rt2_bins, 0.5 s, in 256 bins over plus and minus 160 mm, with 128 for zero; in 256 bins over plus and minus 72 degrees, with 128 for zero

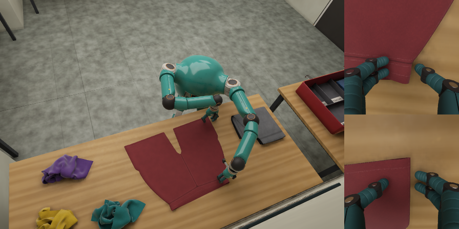R 304 135 818, 0 0 -100, -58 82 0, 45, tips 0 -32 145, 12 31 146, -12 31 146. L 693 299 818, 1 0 -100, -60 80 -1, 45, tips 0 32 146, 12 -30 146, -12 -30 146. Base. Camera 1202 -22 2130, -55 -7 -83, -24 97 8

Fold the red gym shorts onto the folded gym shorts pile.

0 128 128 125 128 128 128 163 128 129 129 128 126 128 128 126 128 128 128 127 128 128 128 161 128 126 128 128 129 128 128 129 128 128 128 128
